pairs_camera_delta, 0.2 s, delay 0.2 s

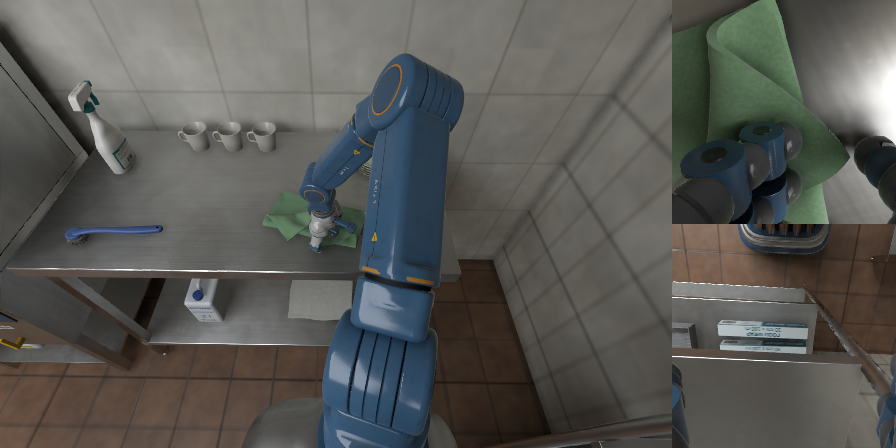R 399 385 377, 0 62 79, 2 -79 62, 115, tips 0 -72 116, 15 70 117, -15 70 117. L -22 22 878, 7 51 86, -48 78 -42, 30, tips 0 53 116, 15 0 113, -15 0 114. Camera 1635, 0 -62 -79

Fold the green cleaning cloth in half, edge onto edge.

R: position x=+0 y=+0 z=+0 | L: position x=+0 y=+0 z=+1 rotation rx=-1.8 ry=-0.8 rz=+0.6 grip=-2 thumb thumb_x=+0 thumb_y=+1 thumb_z=+0 index index_x=+0 index_y=+3 index_z=-1 middle middle_x=+0 middle_y=+3 middle_z=-2
